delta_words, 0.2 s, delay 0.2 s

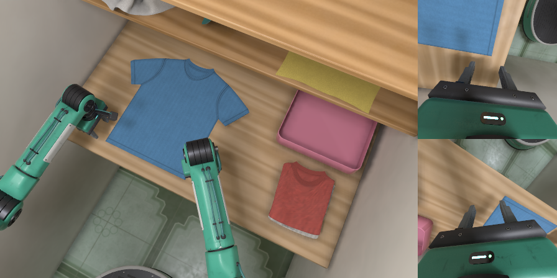R -47 1139 324, 1 100 0, -97 1 -22, 57. L -405 1166 500, 0 100 -1, -45 -1 -89, 57. Base. Camera 1265, -2 93 36, 100 2 0

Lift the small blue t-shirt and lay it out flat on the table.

R left 38 down 28 away 23 ccw 16 close 18 L right 8 down 21 tipaway 0 close 18 B500500500
